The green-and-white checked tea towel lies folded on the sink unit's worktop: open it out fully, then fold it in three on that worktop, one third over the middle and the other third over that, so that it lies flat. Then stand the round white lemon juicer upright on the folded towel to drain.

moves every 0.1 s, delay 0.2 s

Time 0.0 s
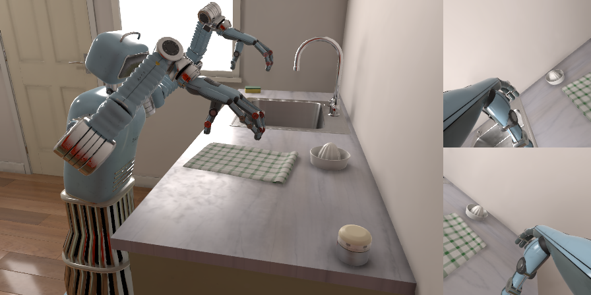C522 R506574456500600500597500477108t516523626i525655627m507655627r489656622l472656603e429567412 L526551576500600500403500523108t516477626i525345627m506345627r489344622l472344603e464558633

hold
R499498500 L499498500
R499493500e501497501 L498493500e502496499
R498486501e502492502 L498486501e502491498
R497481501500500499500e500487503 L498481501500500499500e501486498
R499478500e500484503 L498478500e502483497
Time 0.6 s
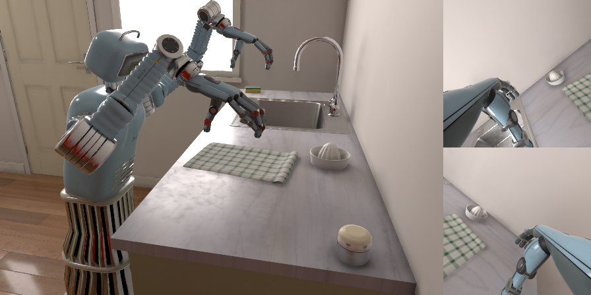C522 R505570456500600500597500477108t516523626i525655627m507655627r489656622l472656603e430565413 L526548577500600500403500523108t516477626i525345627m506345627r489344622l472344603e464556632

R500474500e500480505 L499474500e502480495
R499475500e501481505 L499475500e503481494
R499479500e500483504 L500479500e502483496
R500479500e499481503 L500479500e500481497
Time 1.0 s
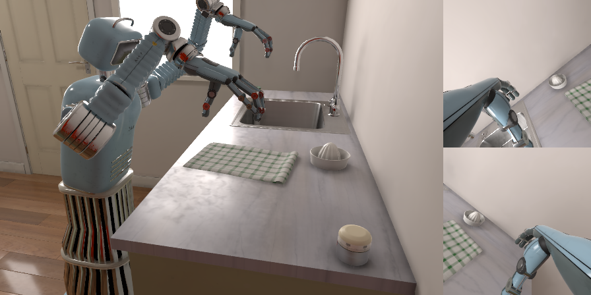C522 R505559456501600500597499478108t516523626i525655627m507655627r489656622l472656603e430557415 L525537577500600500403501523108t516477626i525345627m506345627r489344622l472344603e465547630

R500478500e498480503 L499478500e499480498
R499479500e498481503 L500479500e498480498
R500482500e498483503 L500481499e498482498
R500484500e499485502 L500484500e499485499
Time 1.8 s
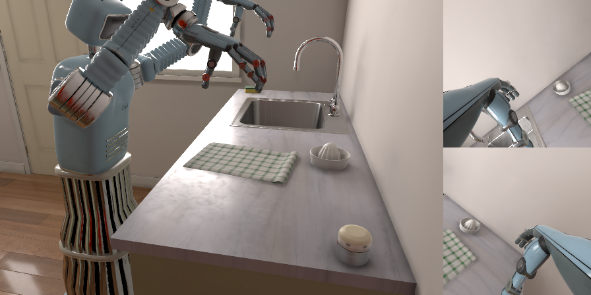C522 R505541456501600500597500477108t516523626i525655627m507655627r489656622l472656603e429541418 L525519577500600500403501523108t516477626i525345627m506345627r489344622l472344603e465530628

R500481500e499482503 L501480500e500482497
R500483500e500484502 L500483500e500484498
R500481500e500484503 L500482500e500483498
R500481500500500500500e501483503 L501481500e501482497
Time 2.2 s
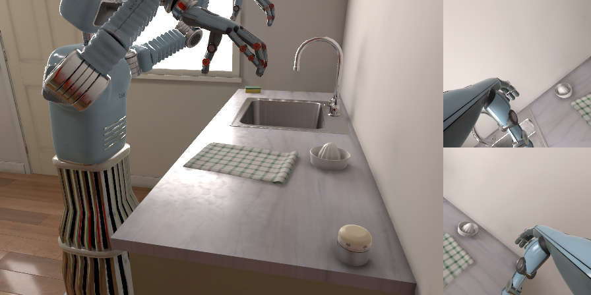C522 R505533456500600500597500477108t516523626i525655627m507655627r489656622l472656603e428533419 L526510577500600500403500523108t516477626i525345627m506345627r489344622l472344603e465522627

R500485500e500485502 L500485500e500484499
R501490499e500490501 L501491499500500500500e500489500
Re501497501 Le502496498
hold
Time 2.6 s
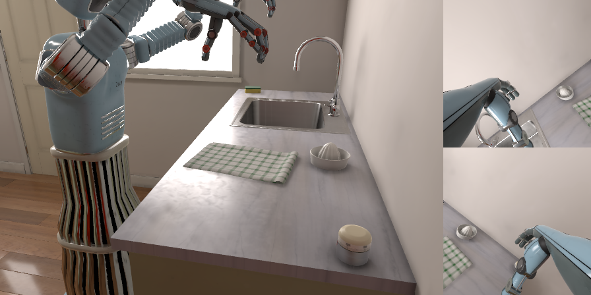C522 R506526456500600500597500477108t516523626i525655627m507655627r489656622l472656603e428527420 L526504576500600500403500523108t516477626i525345627m506345627r489344622l472344603e465516626

hold
R499498501500500500500 L499498500500500500500
hold
Rt500503500i500496500m500497500r500497500l500498502 Lt500497500i500504500m500504500r500503500l500502502
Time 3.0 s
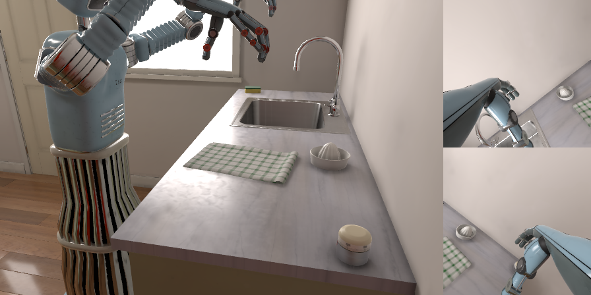C522 R506526456500600500597500477108t516523626i525655627m507655627r489656622l472656603e428527420 L526504576500600500403500523108t516477626i525345627m506345627r489344622l472344603e465516626

R497505502500497500500t500508502i500488500m500488500r500488500l500491503 L497509499500502500500t500492502i500512500m500512500r500512500l500509503e493503509
R492513506500493500500t500510502i500488500m500488500r500488500l500491503 L493521497500506500500t500490502i500512500m500512500r500512500l500509503e485508519
R487520509500490500500t500510500i500488500m500488500r500488500l500488500 L489532496500509500500t500490500i500512500m500512500r500512500l500512500e481515524
R485524511500488500500t500513500i500488500m500488500r500488500l500489499 L487540495500511500500t500487500i500512500m500512500r500512500l500511499
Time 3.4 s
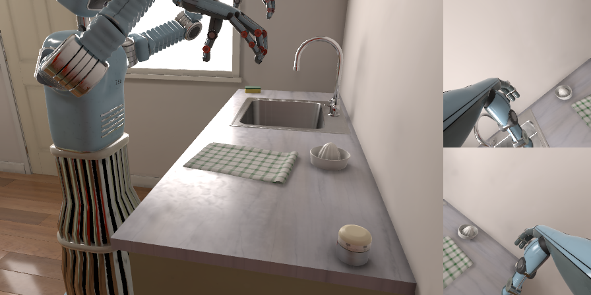C522 R504529457500600500598500483099t516530628i525644627m506645627r489645622l472647607e427529418 L525509576500600500404500527099t516470628i525356627m506355627r489355622l472353607e462518630

R485526513500487500500i500488500m500488500r500488500l500489499 L486545494499512500500i500512500m500512500r500512500l500511499e479526524
R485527513500486500500i500488500m500488500r500488500l500489500 L486546494499512500500t500492499i500512500m500512500r500512500l500511500
R485527513500486500500t500505499i500488500m500488500r500488500l500488500 L486546494500512501500i500512500m500512500r500512500l500512500
R484527512501486500500t500506500i500488500m500488500r500488500l500488500 L486545493500512501500t500494500i500512500m500512500r500512500l500512500
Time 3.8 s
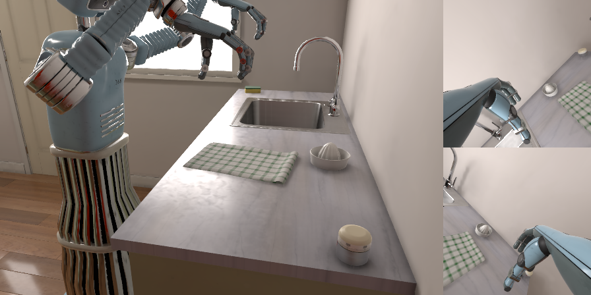C522 R498541463501600499600500503072t516541628i525629627m506630627r489630622l472632606e418537414 L519528573501600500410501543072t516459628i525371627m506370627r489369622l473368606e452528641

R484528512501486501500t500510500i500488500m500488500r500488500l500489500 L486545493500512500500t500490500i500512500m500512500r500512500l500511500
R485528512500487501500t500510500i500495500m500495500r500495500l500495500 L486546494500512500500t500490500i500505500m500505500r500505500l500505500
R485527513500487500500t500511499i500496500m500495500r500495500l500496500 L486546495500512501500t500489499i500505500m500505500r500505500l500505500
R484527513500486500500t500511499i500498500 L487546495500512501500t500489499i500503500m500504500r500503500
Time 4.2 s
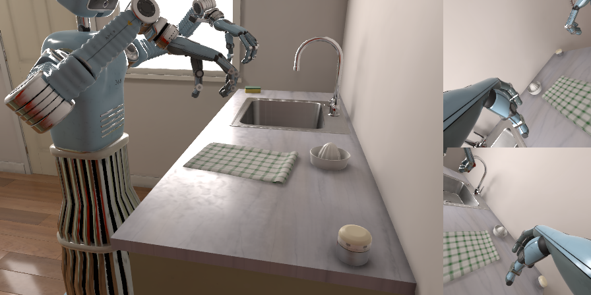C522 R491554468501600500597500524048t516551628i525615627m506616627r489616622l472619606e410545411 L513549570501600500420501559048t516449628i525385627m506384627r489384622l472382606e443536647

R485527512500486501500t500511499r500498500 L487546494500512501500t500489499m500503500r500503500l500502500
R485527512501486501500t500503500i500496500m500498500 L486545493500511500500t500497500i500504500m500502500
R485527513501486500500t500502500i500499500m500499500 L486545494500511500500t500498500i500501500
R484528512500487500500t500503500i500498500m500499500 L486546494500512500500t500497500i500502500m500502500
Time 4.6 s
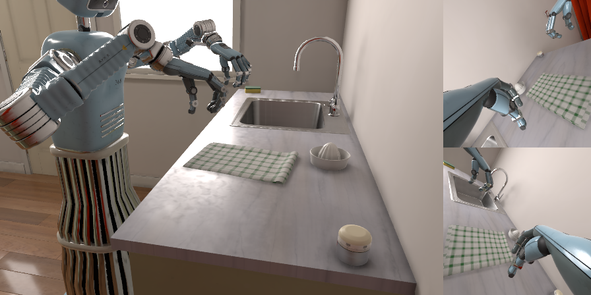C522 R484566474500600500589500545034t516563627i525613627m506613627r489614622l472617606e402553409 L507569567501600500432501573033t516437627i525388627m506387627r489386622l472384606e437551650

R485528512500487500500t500501500i500502500m500501500 L487546494500512501500t500490499i499505499m500503499
R485527513500486500500t500501500i500499500m500499500 L487544494500512501500t500501500i500499500m500499500
R487522511500489501500t500501499i500501500m500501500 L489537495500510500500t500500499
R490516507500492501500i500501500 L491528496500507500500
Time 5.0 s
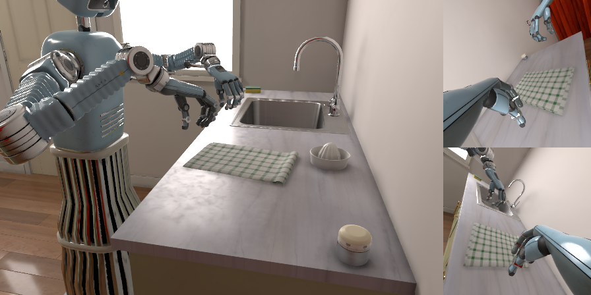C522 R477578480501600500578499563033t516564627i525612627m506613627r489614622l472617606e396561410 L501590565500600499447501585025t516432627i524392627m506390627r489387622l472384606e432564649

R495509504500495500500 L495515498500504500500
L498504499
Rt500499500 Lt500501500
hold
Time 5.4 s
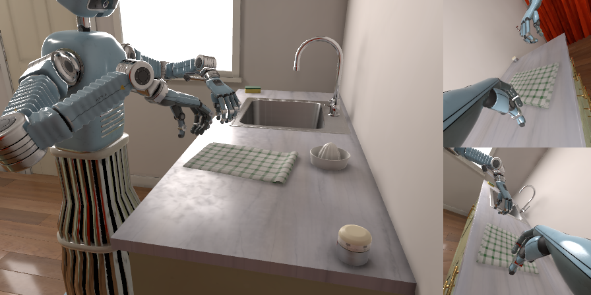C522 R475583482501600500573499569031t516566626i525613627m506614627r489614622l472617606e395564411 L499598564501600499453501588029t516433626i525388627m506388627r489387622l472384606e430568648

L500500500
L498504492
L496509481500502500500
L494514471500503500500
L492518464499503500500e514523483
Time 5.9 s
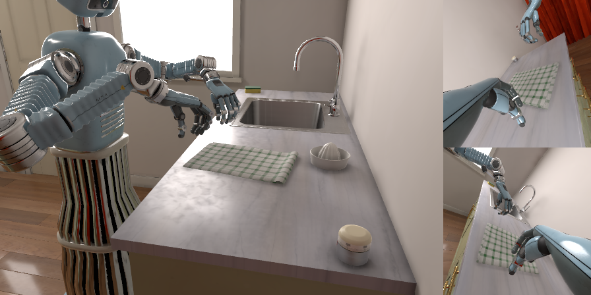C522 R475583482501600500573500569032t516566627i525613627m506614627r489614622l472617606e395564411 L498599561500600499453501588029t516433626i525388627m506388627r489387622l472384606e432570647

Re500504501 L492519464499504499500
L493519468499503499500
L495517480499502500500
L497514492
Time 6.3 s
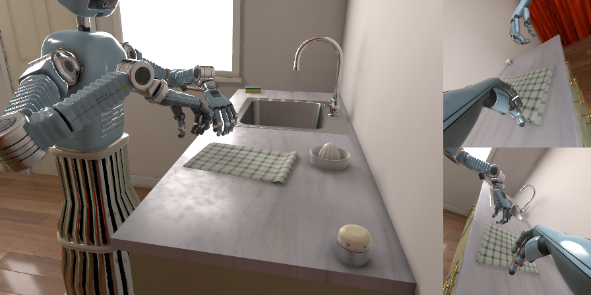C522 R475583482500600500573500569032t516566627i525613627m506614627r489614622l472617606e395565411 L495607546501600499458501591029t516433626i525388627m506388627r489387622l472384606e439579639

L499511499
L500508500
L500505500
hold
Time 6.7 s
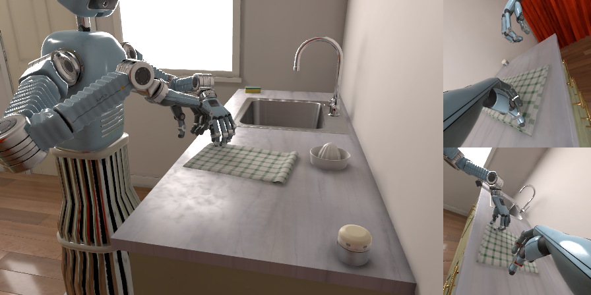C522 R475583482500600500573500569032t516566627i525613627m506614627r489614622l472617606e395565411 L494613542500600498459502591029t516433626i525388627m506387627r489387622l472384606e438582637

R499500500
hold
hold
R500500500 Lt500501500
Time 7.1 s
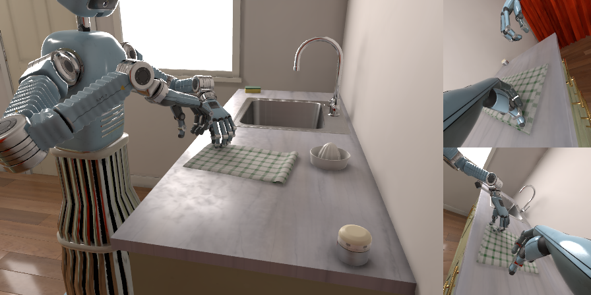C522 R475583482501600500573499569032t516566627i525613627m506614627r489614622l472617606e395565411 L494614542500600498459502591029t516434626i525388627m506387627r489387622l472384606e438583637

Lt500498502i500505500m500505500r500505500l500505500
Lt500495500
Lt500494499i500505500m500505500r500505500l500505500
Lt500494499i500505500m500505500r500505500l500505500
Li500505500m500505500r500505500l500505500
Lt500498500i500505500m500505500r500505500l500505500
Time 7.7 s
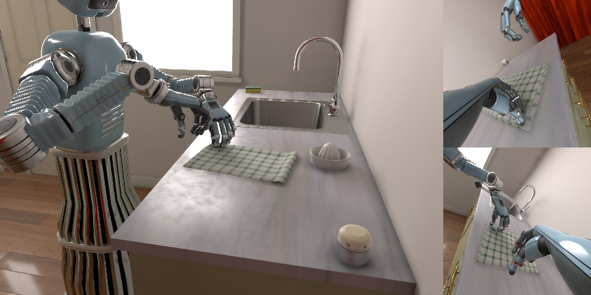C522 R475583482500600500573500569032t516566627i525613627m506614627r489614622l472617606e395565411 L494614542500600498459502591018t516428626i525394627m506394627r489393622l472391606e438583637

Li500505500m500505500r500505500l500505500
Lt500499500i500505500m500505500r500505500l500505500
Lt500494499i500505500m500505500r500505500l500505500
Li500505500m500505500r500505500l500505500
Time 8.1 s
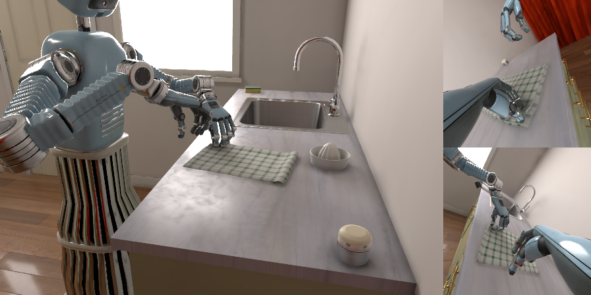C522 R475583482501600500573500569032t516566627i525613627m506614627r489614622l472617606e395565411 L494614542500600498459502591009t516425627i525400627m506399627r489399623l472396606e438583637

Li500505500m500505500r500505500l500505500
Lt500504500i500505500m500505500r500505500l500505500
Lt500501500i500506500m500506500r500505500l500505500
Li500506500r500504500
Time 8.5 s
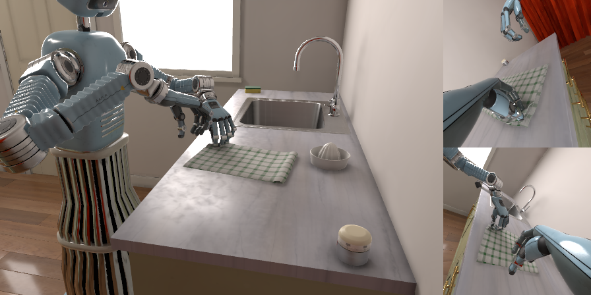C522 R475583482500600500573499569032t516566627i525613627m506614627r489614622l472617606e395565411 L494614542500600498459502591001t516422626i525404628m506404628r489405622l472403606e438583637

Lt500497499i499502499m500501499
Lt500493498i499503498m500502498
Lt501489497i498505498m500503498
hold
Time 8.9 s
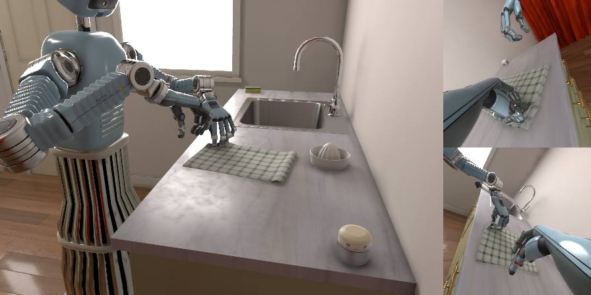C522 R475583482501600500573499569032t516566627i525613627m506614627r489614622l472617606e395565411 L494614542500600498459502591001t516424627i525408628m507407628r489410622l472407606e438583637

hold
hold
hold
Lm499504499
Li499506498
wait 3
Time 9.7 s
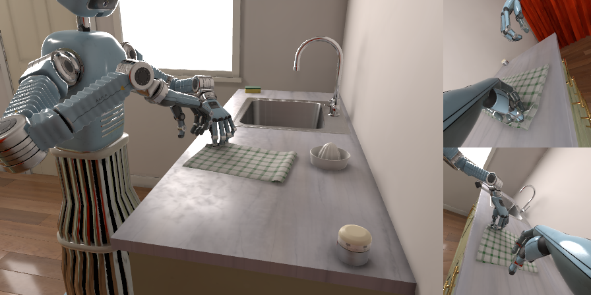C522 R475583482500600500573500569032t516566627i525613627m506614627r489614622l472617606e395565411 L494614542500600498459502591000t516423627i526408627m506407627r489410622l472407606e438583637

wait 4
L500499500
L500495500
L500489500
L500483500
L499480500
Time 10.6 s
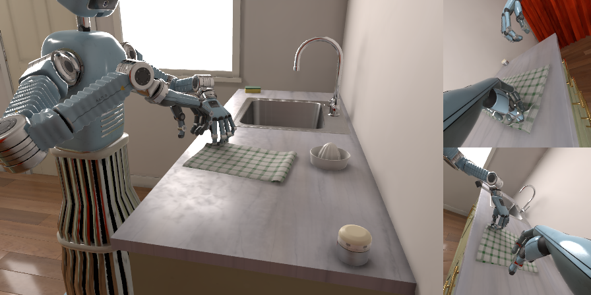C522 R475583482500600500573500569032t516566627i525613627m506614627r489614622l472617606e395565411 L494612542501600498459502591000t516423627i526408627m506407627r489410622l472407606e438581638

L500483500
L500488500
hold
hold
